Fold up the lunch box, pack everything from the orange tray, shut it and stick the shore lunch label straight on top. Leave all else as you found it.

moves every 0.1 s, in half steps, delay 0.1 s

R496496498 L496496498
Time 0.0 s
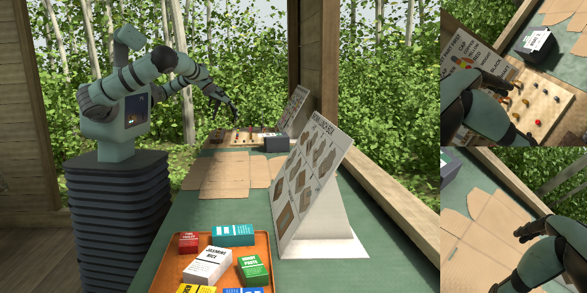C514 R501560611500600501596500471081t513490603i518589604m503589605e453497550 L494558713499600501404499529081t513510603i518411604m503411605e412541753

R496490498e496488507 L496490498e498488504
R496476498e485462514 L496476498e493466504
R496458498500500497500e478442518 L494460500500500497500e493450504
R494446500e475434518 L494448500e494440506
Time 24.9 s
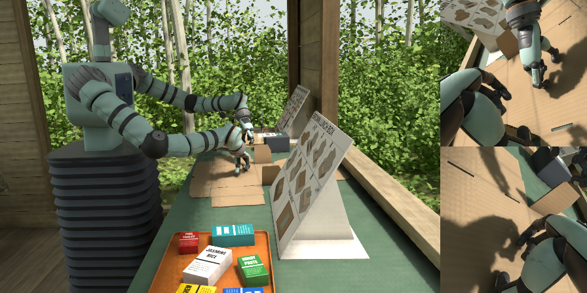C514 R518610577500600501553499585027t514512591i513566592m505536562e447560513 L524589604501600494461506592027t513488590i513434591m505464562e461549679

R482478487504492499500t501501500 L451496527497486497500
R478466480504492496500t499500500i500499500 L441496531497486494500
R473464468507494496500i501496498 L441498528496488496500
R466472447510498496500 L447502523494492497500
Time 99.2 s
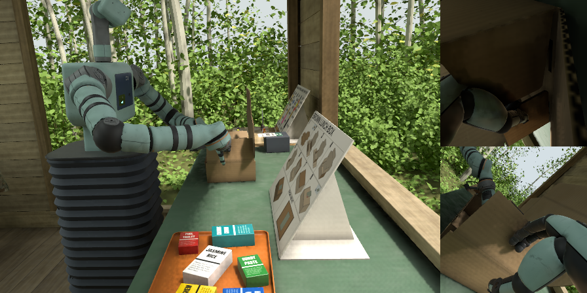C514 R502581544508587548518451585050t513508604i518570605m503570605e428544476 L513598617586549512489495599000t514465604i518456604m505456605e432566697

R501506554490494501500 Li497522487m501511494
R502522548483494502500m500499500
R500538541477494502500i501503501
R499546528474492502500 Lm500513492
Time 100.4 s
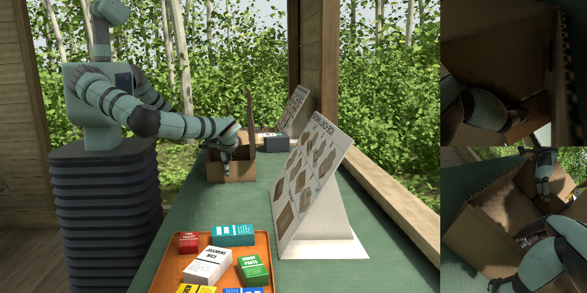C514 R504600557498600499505501600052t513508604i518571606m503572605e448537490 L513598618586549512489495599000t514465604i518456604m506456605e432566697

Rm500498500
Ri500499500
hold
Rt500504500i500498500m500499500
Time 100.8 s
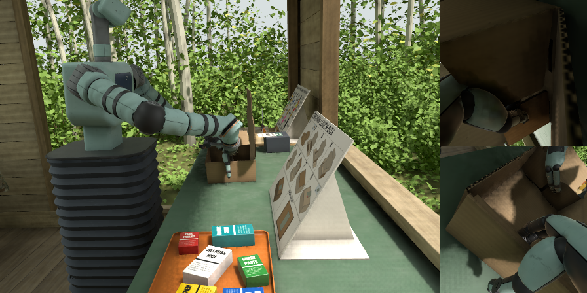C514 R505602556499600490505510599051t513508604i518571605m503572605e450536492 L513598618586549512489495599000t514465604i518456604m506456605e432566697

Rt500506500i500499500m500499500
Rm500500501
Rt500505500m500500501
Rm500499500
Rt500504500m500499499
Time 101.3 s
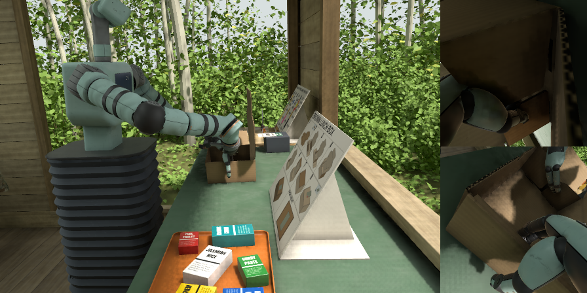C514 R505602555499600490505510599046t513514604i518571605m503573606e450536492 L513598618586549512489495599000t514465604i518456604m506456605e432566697

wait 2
Rt500502500
Rt500502500m500500501
Rt500502500
Rt500502500
Rt500502500
Rm500499499
Rt500502500
hold
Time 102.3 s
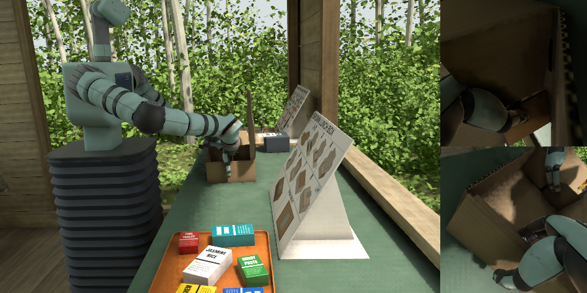C514 R505602555499600490505510599039t513520604i518571605m503573605e450536492 L513598618586549512489495599000t514465604i518456604m506456605e432566697

Rt500502500
Ri500496500m500498500
Rt500503499i500494500
Rt500503499m500497500
Rt500503499i500494500m500497500
hold
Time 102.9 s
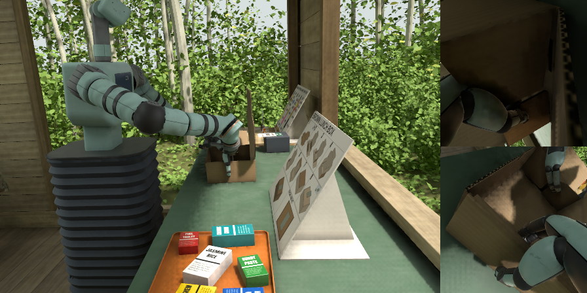C514 R505602556499599490505510599033t513524603i518569605m503571605e450536492 L513598618586549512489495599000t514465604i518456604m506456605e432566697

Rt500502500m500498500
Ri499495500m500498500
hold
Rt500502500m500498500
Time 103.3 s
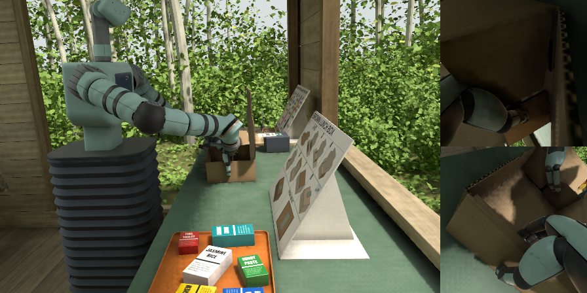C514 R505602556499599490505510599031t513525603i518568605m504569605e450536492 L513598618586549512489495599000t514465604i518456604m506456605e432566697

Ri500495500
Rm500498500
Rt500503499i500494499m500497499
Rt500504499i500493499
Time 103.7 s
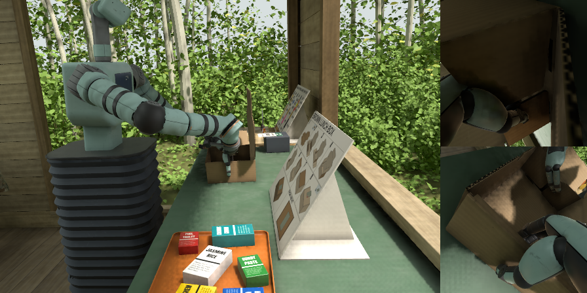C514 R505602555499599490505510599028t514526603i518566606m504568605e450536492 L513598618586549512489495599000t514465604i518456604m506456605e432566697

Rt500506499m500497500
Rt500507498i500493499
Rt500508498m500497500
Rt501509497i499492499m500497499
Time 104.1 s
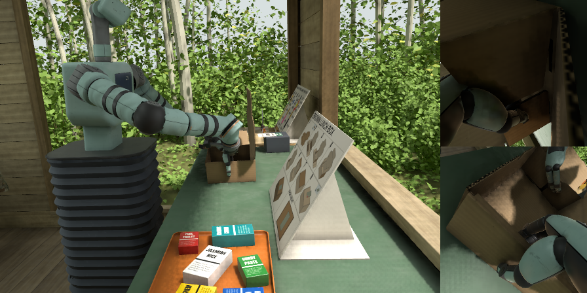C514 R505602555499599490505510599023t513529603i518563605m504565605e450536492 L513598618586549512489495599000t514465604i518456604m506456605e432566697

R497496500t501510497m500497499
Rt501511497i500491499m500496500
Rt501512496i500490498m500496499
R500498500t501513496i500489498
Rt501514495i499488498m500495499
Rt502515494i499487497m500495499
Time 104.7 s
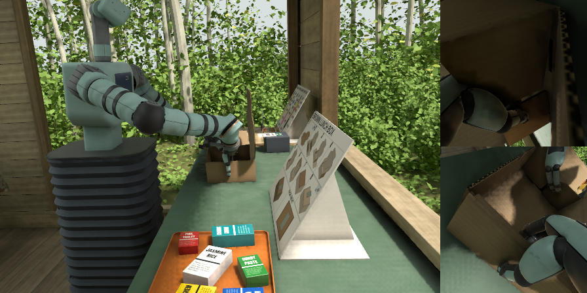C514 R505602555499600490505510599021t513529603i517563605m504564605e450536492 L513598618586549512489495599000t514465604i518456604m506456605e432566697

Rt502516494m500494499
Rt502517493i500486497
Rt502518493i500485497m500494499
Rt502520492
Rt502521491i499484496m500493498
Rt503522490i499483495m500492498
R500498500499500493500t503523490i499482495
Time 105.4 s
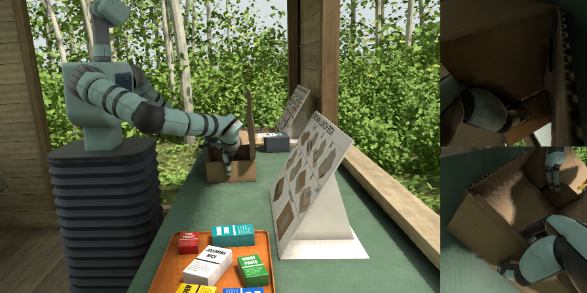C514 R505602555499600490505510599021t513530603i517562605m503563605e450536492 L513598618586549512489495599000t514465604i518456604m506456605e432566697

R500500500501500480500t503523489i500482495
R501504499504500472500
R501506499504500469500t503521491i500484496
R501508499502500468500t502519492i499485496m500494498
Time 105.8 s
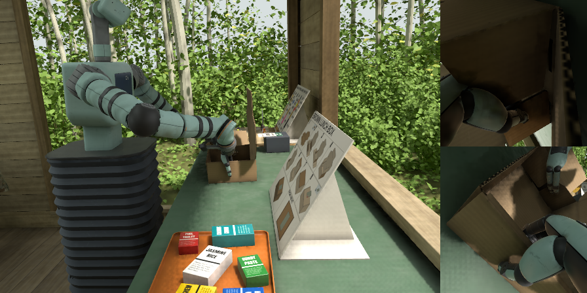C514 R506602555514599492506507600019t513530603i518561605m503563605e446537489 L512598618586549513489495599000t514465604i518456604m506456605e432566697

R504512499504500469500t502517493i499486497
R506514500502500476500i499487497m500495499
R504516499500500486500t503516494
R504520499t503516494m500496499
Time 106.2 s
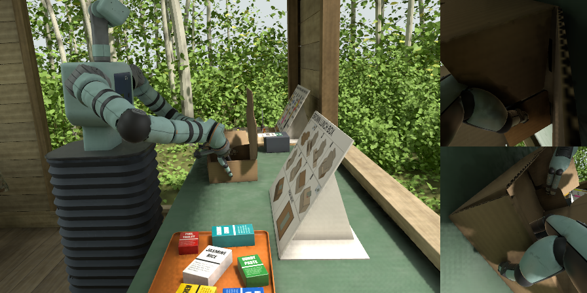C514 R507602556534594495507503600019t513530603i518561605m503562605e440540484 L512598618586549513488495599000t514465604i518456604m506456605e432566697

R504524499499500499500t502515494 Lt508462474i497522487m499513492
R503526497i499488498
R503528497
R503528497i500489498 Lm501510495
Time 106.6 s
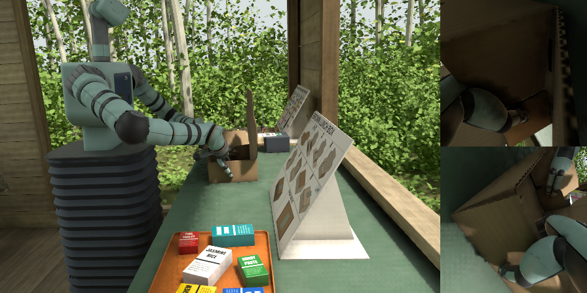C514 R507603556535593495506503600020t511529603i517561604m503561604e440541485 L512598618586549513488495599000t514465604i518456604m503456605e432566697

hold
Lm500511494
R504520496 Lm498515490
hold
